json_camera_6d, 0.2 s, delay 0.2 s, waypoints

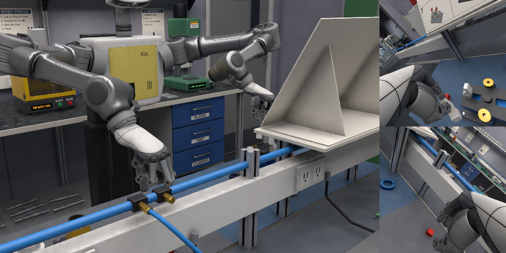R -80 136 839, 2 96 28, 84 14 -53, 32, tips 15 26 134, 26 75 136, 7 75 136, -11 43 71. L 254 -9 1304, 5 96 26, -100 3 8, 0, tips 17 -40 133, 18 -59 135, 7 -49 68, -12 -46 60. Camera 501, -2 -96 -27
{"right": {"position": [-0.080, 0.136, 0.839], "rotation": [0.543, -0.242, 0.804, 0.840, 0.135, -0.526], "gripper": 0.032, "thumb": [0.015, 0.026, 0.134], "index": [0.026, 0.075, 0.136], "middle": [0.007, 0.075, 0.136], "ring": [-0.011, 0.043, 0.071]}, "left": {"position": [0.254, -0.009, 1.304], "rotation": [-0.074, 0.264, -0.962, -0.996, 0.026, 0.083], "gripper": 0.000, "thumb": [0.017, -0.040, 0.133], "index": [0.018, -0.059, 0.135], "middle": [0.007, -0.049, 0.068], "ring": [-0.012, -0.046, 0.060]}}

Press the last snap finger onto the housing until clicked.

{"right": {"position": [-0.080, 0.136, 0.839], "rotation": [0.545, -0.238, 0.804, 0.838, 0.135, -0.528], "gripper": 0.033, "thumb": [0.015, 0.026, 0.134], "index": [0.026, 0.075, 0.135], "middle": [0.006, 0.076, 0.136], "ring": [-0.011, 0.043, 0.071]}, "left": {"position": [0.214, -0.002, 1.254], "rotation": [0.396, 0.257, -0.882, -0.917, 0.167, -0.363], "gripper": 0.000, "thumb": [0.021, -0.074, 0.117], "index": [0.024, -0.027, 0.116], "middle": [0.007, -0.048, 0.069], "ring": [-0.012, -0.046, 0.060]}}
